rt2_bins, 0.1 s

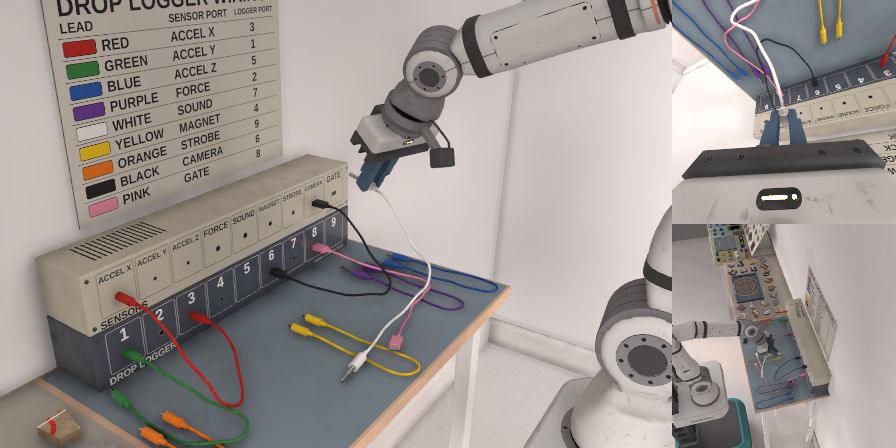R 468 -7 1032, 52 -18 -83, 31 95 0, 12. Camera -14 752 1340, 54 -75 -39, -81 -58 0

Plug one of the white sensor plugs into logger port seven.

0 138 127 107 129 128 140 254
